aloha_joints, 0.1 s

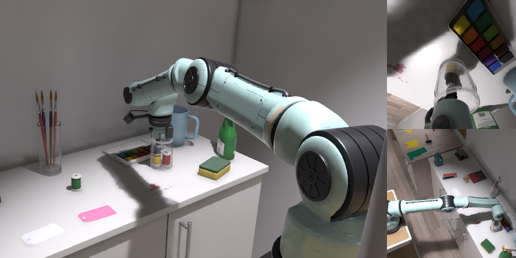R joints 20 84 15 33 -17 62 -71, 993 -340 50, 5 -2 -100, 87 -49 6, 0. Camera 0 516 627, 66 -67 -35, -69 -72 7
[0.343, 1.458, 0.255, 0.568, -0.296, 1.078, -1.238, 0.00]

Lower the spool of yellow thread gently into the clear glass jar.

[0.341, 1.466, 0.253, 0.564, -0.300, 1.074, -1.235, 0.00]
